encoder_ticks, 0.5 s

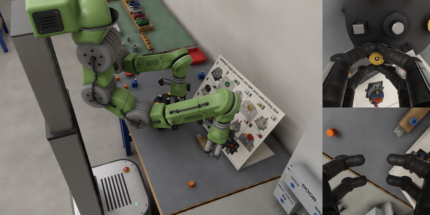R joints 30 -10 51 76 108 162 37, 425 -399 123, 0 0 -100, 76 65 0, 29, tips 18 -23 130, 18 23 131, -18 23 131, -18 -23 130. L joints -44 -2 46 69 119 148 39, 390 -104 102, 0 0 -100, 57 82 0, 0, tips 19 5 146, 18 -6 146, -18 -4 147, -18 6 146. Torso joints 808. Base. Camera 8 -968 1012, 24 68 -70, 94 -34 -1
2392,1937,2633,2911,3275,3888,2469,29,18,-23,130,18,23,131,-18,23,131,-18,-23,130,1544,2024,2567,2836,3407,3737,2492,0,19,5,146,18,-6,146,-18,-4,147,-18,6,146,808,0,0,2048

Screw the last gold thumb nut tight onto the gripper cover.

2392,1938,2632,2911,3275,3887,2470,29,18,-23,131,18,23,131,-18,23,130,-18,-22,131,1544,1970,2689,2733,3466,3661,1849,0,19,-7,140,18,14,136,-18,16,136,-18,-14,136,808,0,0,2048
